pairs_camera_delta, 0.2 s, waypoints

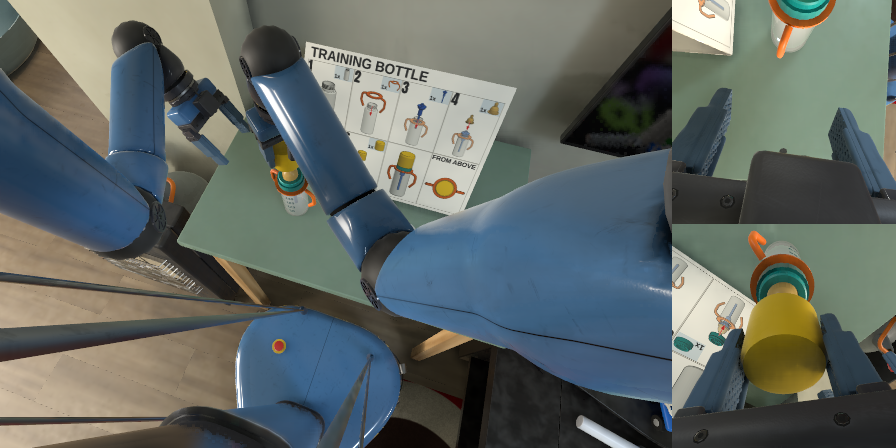R -95 -137 671, -5 34 94, -85 48 -22, 56. L -214 -167 738, 50 56 66, -41 82 -39, 80. Base. Camera 764, 0 -43 -90

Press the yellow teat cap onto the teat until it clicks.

R: position x=+0 y=+2 z=+5 rotation rx=+0.0 ry=-0.2 rz=+0.2 grip=-13 | L: position x=+1 y=+0 z=+0 | base forward=+0 left=+0 turn_left=+0.0
